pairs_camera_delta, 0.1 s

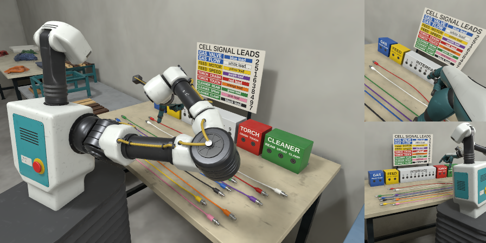R -55 -39 945, -13 65 75, 56 -58 60, 72, tips 15 -12 123, 15 105 124, 6 43 74, -10 40 67, -22 39 60. Base. Camera 587, 1 -91 -42

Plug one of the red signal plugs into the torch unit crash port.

position x=+16 y=+5 z=+1 rotation rx=-2.6 ry=+3.2 rz=+7.9 grip=-14 thumb thumb_x=+0 thumb_y=+10 thumb_z=+2 index index_x=+0 index_y=-15 index_z=+2 middle middle_x=+0 middle_y=+1 middle_z=+0 ring ring_x=+0 ring_y=+0 ring_z=+0 little little_x=+1 little_y=+0 little_z=+0
